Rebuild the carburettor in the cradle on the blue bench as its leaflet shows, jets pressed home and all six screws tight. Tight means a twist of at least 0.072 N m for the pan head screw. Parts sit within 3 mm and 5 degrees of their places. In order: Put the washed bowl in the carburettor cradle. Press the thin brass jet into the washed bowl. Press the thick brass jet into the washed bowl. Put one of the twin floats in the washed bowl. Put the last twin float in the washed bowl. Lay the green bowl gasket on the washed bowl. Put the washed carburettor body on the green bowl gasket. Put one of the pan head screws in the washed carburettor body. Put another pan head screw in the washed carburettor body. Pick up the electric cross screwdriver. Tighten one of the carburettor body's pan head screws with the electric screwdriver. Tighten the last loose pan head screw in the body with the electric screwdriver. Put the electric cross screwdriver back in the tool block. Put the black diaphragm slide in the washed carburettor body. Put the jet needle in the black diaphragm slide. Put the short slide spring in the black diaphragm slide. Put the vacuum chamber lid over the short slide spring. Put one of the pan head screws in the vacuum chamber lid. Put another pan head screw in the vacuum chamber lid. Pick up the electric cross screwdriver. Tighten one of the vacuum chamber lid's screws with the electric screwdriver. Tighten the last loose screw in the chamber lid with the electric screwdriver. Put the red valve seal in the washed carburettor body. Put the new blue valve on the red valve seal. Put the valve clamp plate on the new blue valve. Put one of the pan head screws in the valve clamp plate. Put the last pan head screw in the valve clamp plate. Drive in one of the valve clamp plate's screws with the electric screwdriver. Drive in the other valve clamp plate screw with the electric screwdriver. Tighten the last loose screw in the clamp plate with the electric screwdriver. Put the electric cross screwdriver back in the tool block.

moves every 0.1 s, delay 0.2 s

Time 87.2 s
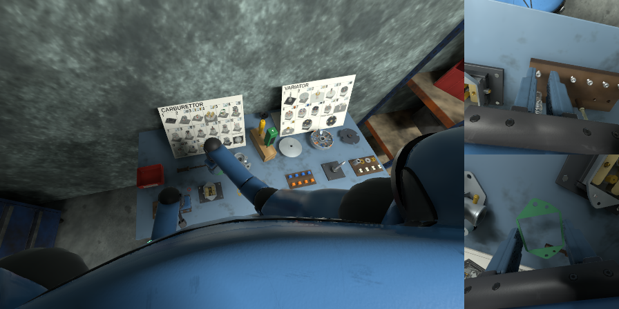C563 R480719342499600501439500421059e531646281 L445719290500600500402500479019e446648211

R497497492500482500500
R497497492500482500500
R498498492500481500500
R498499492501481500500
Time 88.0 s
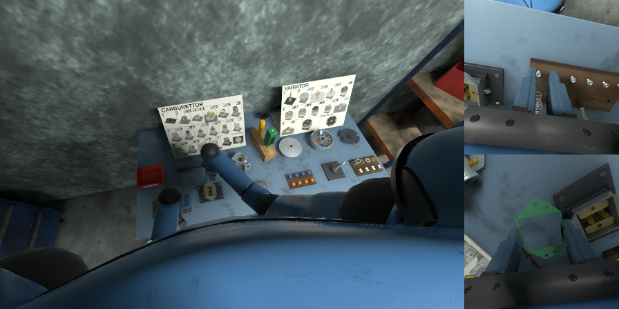C563 R477717335499600501493501400059e533648277 L445719290500600500402500479019e446648211

R498499493500482500500
R498499493501482500500
R498499493501482500500
R498499493500482500500
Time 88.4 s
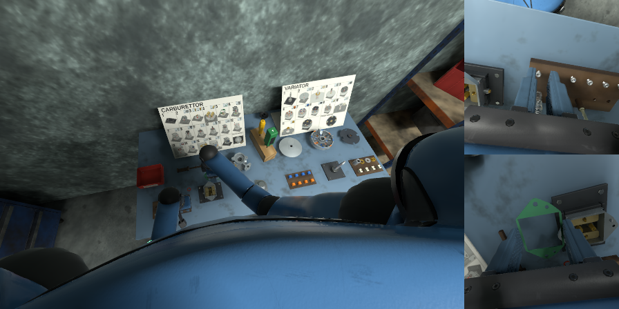C563 R476717332499600501518501402059e533648275 L445719290500600500402500479019e446648211

R498499493500481499500
R498499493500481499500
R498500494500482500500
R498500494500482500500
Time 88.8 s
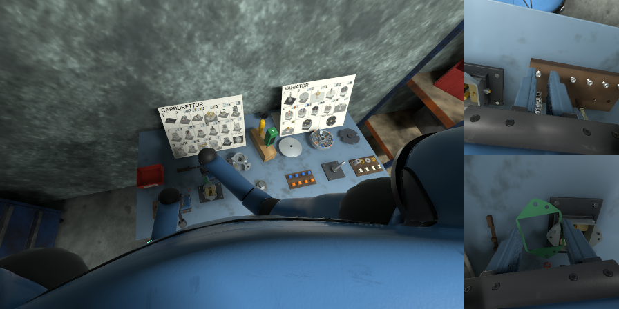C563 R475716329499600501546502411059e534649274 L445719290500600500402500479019e446648211

R498500493500481500500
R498500492500481500500
R498500493500482500500
R498500493500482499500
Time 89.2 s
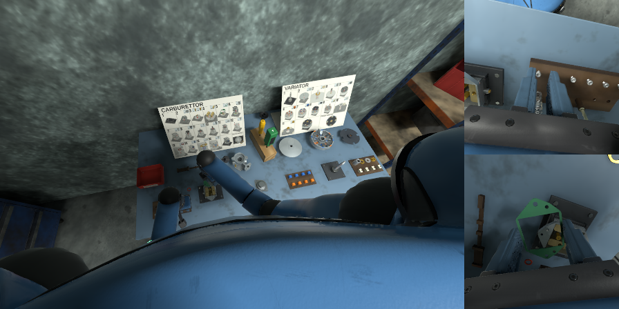C563 R474716326499600501572501431059e535649272 L445719290500600500402500479019e446648211

R498500493500482499500
R498500493500482500500
R499501493500481500500
R499501492500481500500
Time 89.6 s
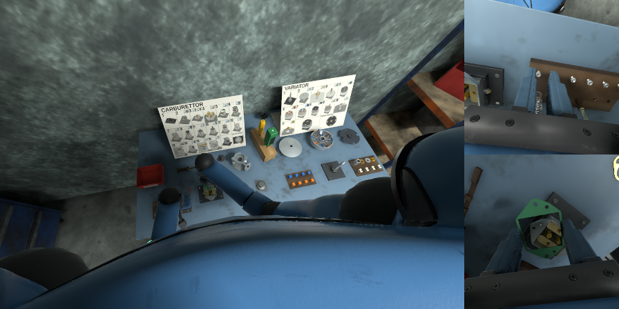C563 R474716323500600501587501451059e535649271 L445719290500600500402500479019e446648211

R499501492500482500500
R499501492500482500500
R499501492500482499500
R499502492500482499500
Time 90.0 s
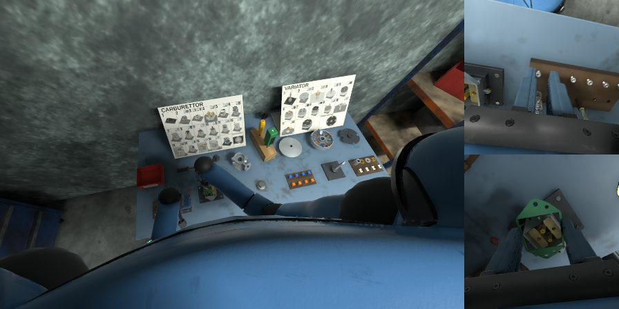C563 R473717319500600501598501482059e536650269 L445719290500600500402500479019e446648211

R498503492500482500500
R498504493500485500500
R499505495500488500500
R500507496500491500500
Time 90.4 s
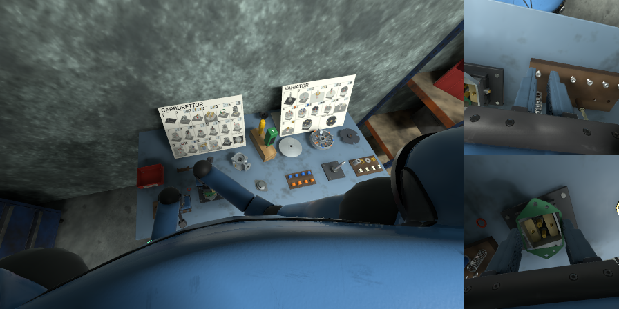C563 R472718315500600501600500509059e537650268 L445719290500600500402500479019e446648211

R501508497500494500500
R500506498
hold
hold
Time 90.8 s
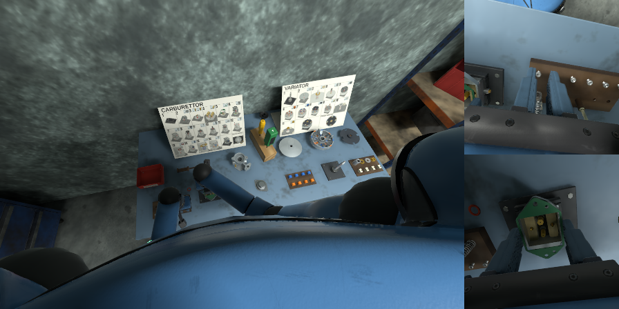C563 R472721314500600501598500521059e537650268 L445719290500600500402500479019e446648211

hold
R501499500499500500500
hold
R500500501
R499502500
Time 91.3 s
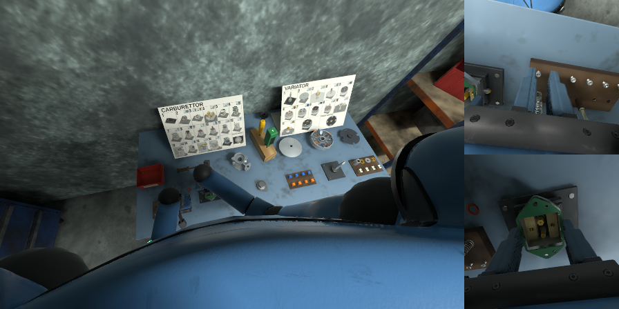C563 R472721314500600500598500521059e537650268 L445719290500600500402500479019e446648211

R500502500
R500502500
R500503500
hold
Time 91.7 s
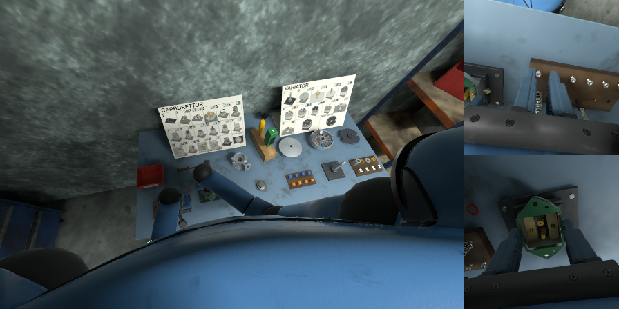C563 R472722314500600500598500521059e537650268 L445719290500600500402500479019e446648211

R500501500
hold
hold
hold
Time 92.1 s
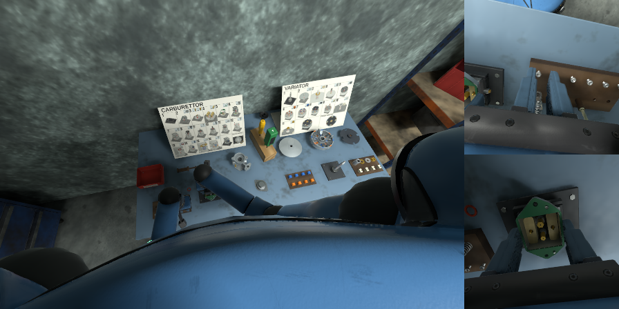C563 R472723314500600500598500521059e536650268 L445719290500600500402500479019e446648211

R500500500500500500515
R500500500500500500509
hold
hold
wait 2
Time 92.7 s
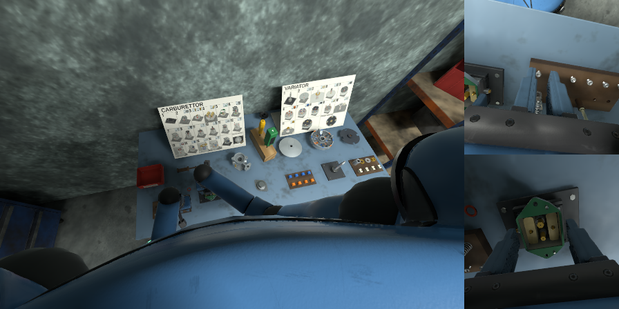C563 R472723314500600500598500521068e536650268 L445719290500600500402500479019e446648211

R500494500
R501484501
R506478506500504500512
R514479514500509500500
R519484521500513500500
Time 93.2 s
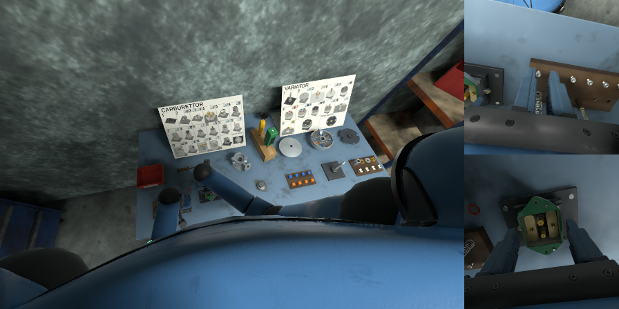C563 R473718314500600500598500521068e538650268 L445719290500600500402500479019e446648211

R522489524500515499500
R523493525500517499500
R522495525500517500500
R521496525500517500500
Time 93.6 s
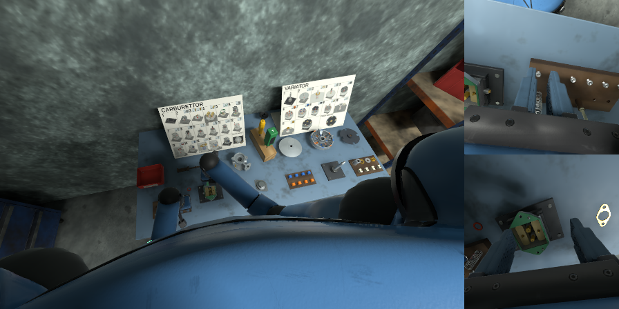C563 R481712324500600500600500500080e539650269 L445719290500600500402500479019e446648211

R520495524500518499500
R520494523501518499500
R521494522501517500500
R521494522500517500500
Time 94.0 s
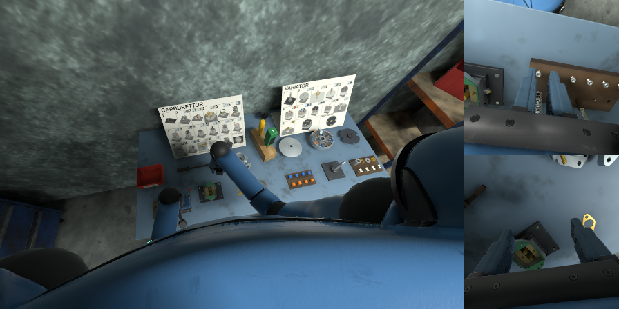C563 R490710334500600500597500476080e540650272 L445719290500600500402500479019e446648211

R522495523500517500500
R522495524501517499500
R521496523500517499500
R519498521500515500500
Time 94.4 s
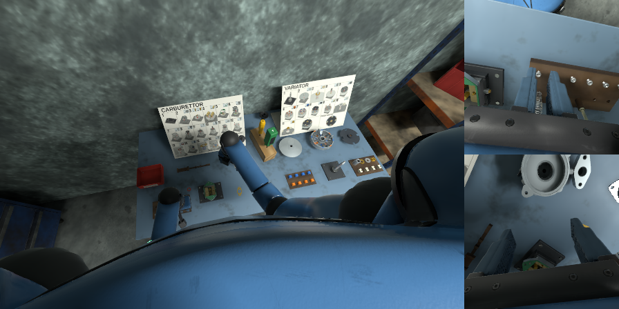C563 R499708344500600500587500451080e540649275 L445719290500600500402500479019e446648211

R518502519501513500500
R514507515501509500500
R509512509500505500500
R504511504500503499500
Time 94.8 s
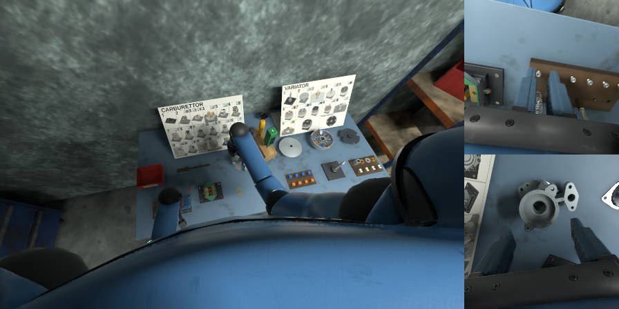C563 R508707353500600500573500432080e541648280 L445719290500600500402500479019e446648211

R501505501
hold
hold
R500505500500499501500
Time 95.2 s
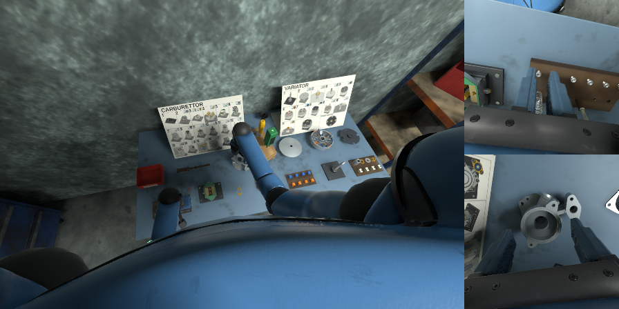C563 R510711356501600500569500428080e541648282 L445719290500600500402500479019e446648211

R500511500
R500512500
R500511500
R500508500
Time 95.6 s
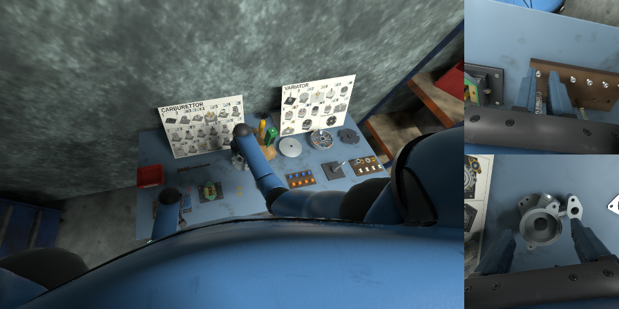C563 R510714356500600500570500428080e541648283 L445719290500600500402500479019e446648211

R500506500
R500503500
hold
hold
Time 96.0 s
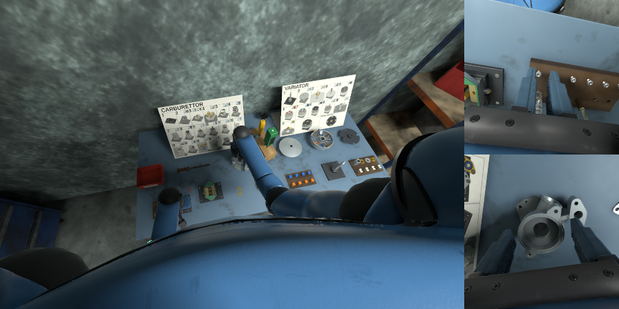C563 R510718356500600500570500428080e541647283 L445719290500600500402500479019e446648211

R500500500500500500473
hold
hold
hold
hold
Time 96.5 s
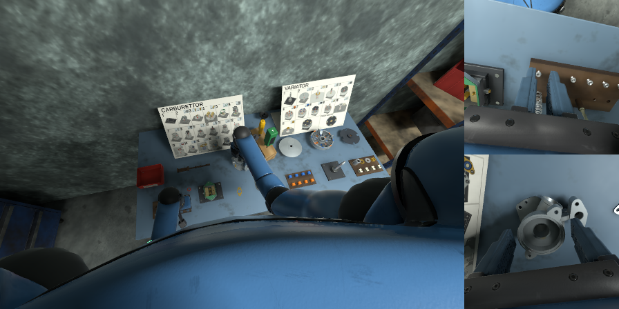C563 R510718356500600500570500428072e541647283 L445719290500600500402500479019e446648211

hold
R500497500
R500491499
R500486500
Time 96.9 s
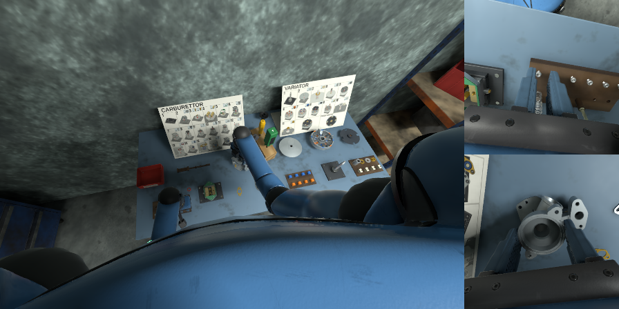C563 R510718356500600500570500428062e541647283 L445719290500600500402500479019e446648211

R500484500
R500487500
R500493500
hold
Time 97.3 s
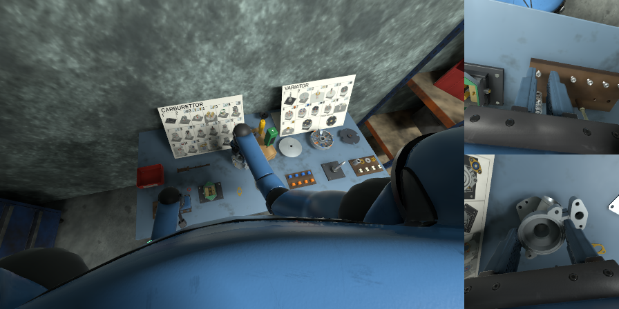C563 R510712356500600500570500428062e541648282 L445719290500600500402500479019e446648211

hold
hold
R495491495
R489483488500499500500
R482484479500498500500
